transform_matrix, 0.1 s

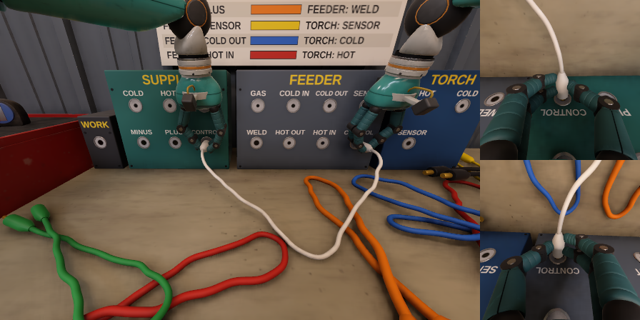R 595 -288 85, 26 2 -96, -10 100 0, 11, tips 0 -17 144, 12 12 146, -12 10 146. L 600 80 83, 19 -1 -98, 8 100 0, 12, tips 0 18 145, 12 -12 146, -12 -10 146. Base. Head 0 23. Camera 199 0 210, 92 0 -39, 0 -100 0
right matrix: -0.960 -0.097 0.264 0.595 -0.094 0.995 0.024 -0.288 -0.265 -0.002 -0.964 0.085; gripper: 0.011; thumb: 0.000 -0.017 0.144; index: 0.012 0.012 0.146; middle: -0.012 0.010 0.146
left matrix: -0.978 0.078 0.193 0.600 0.077 0.997 -0.013 0.080 -0.194 0.002 -0.981 0.083; gripper: 0.012; thumb: 0.000 0.018 0.145; index: 0.012 -0.012 0.146; middle: -0.012 -0.010 0.146
base: 0.000 0.000 0.000
head: 0.001 0.398

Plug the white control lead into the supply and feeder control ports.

right matrix: -0.959 -0.098 0.267 0.602 -0.095 0.995 0.024 -0.288 -0.268 -0.002 -0.963 0.085; gripper: 0.000; thumb: 0.000 0.013 0.127; index: 0.012 -0.014 0.132; middle: -0.012 -0.014 0.134
left matrix: -0.978 0.079 0.195 0.606 0.077 0.997 -0.014 0.080 -0.196 0.001 -0.981 0.083; gripper: 0.000; thumb: 0.000 -0.013 0.129; index: 0.012 0.012 0.134; middle: -0.012 0.020 0.128
